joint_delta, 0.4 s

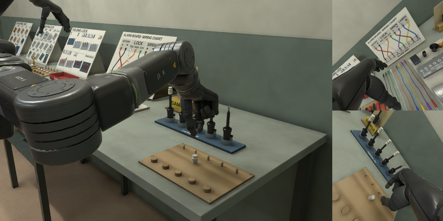R joints 98 96 -80 116 85 -60 3, 435 -448 900, 5 -12 -99, 96 28 1, 13, tips 15 27 124, 15 67 126, 7 44 74, -10 40 66, -21 39 59. L joints 114 71 -56 108 87 -104 35, 438 361 1104, 0 0 -100, -100 0 0, 96, tips 15 12 123, 21 -106 124, 4 -106 125, -13 -107 122, -28 -104 102. Torso joints 180. Base. Camera -113 -926 1197, 64 70 -32, 74 -68 0

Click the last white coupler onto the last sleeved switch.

R436521442523437608522499t500500500i500500500m500500499r500500500l500500500 B500500500
